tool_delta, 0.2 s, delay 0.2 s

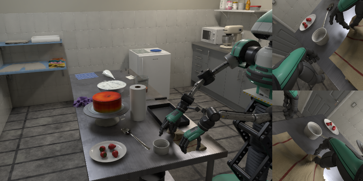R 204 713 1232, -8 100 -5, -83 -9 -54, 33, tips 13 44 123, 21 52 123, 4 131 119, -12 106 122, -28 103 103. L 272 700 1049, 7 100 0, 100 -7 -2, 50, tips 15 -14 124, 21 -79 125, 4 -79 125, -12 -80 122, -28 -82 109. Base. Camera 1594, 0 34 94, 100 1 0

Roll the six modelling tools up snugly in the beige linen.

R500496499500500500509t502475502i500522502m500442507r500467500l501473506 L500500500500500500501t500500500i500500500m500500500r500500500l500500500 B500500500
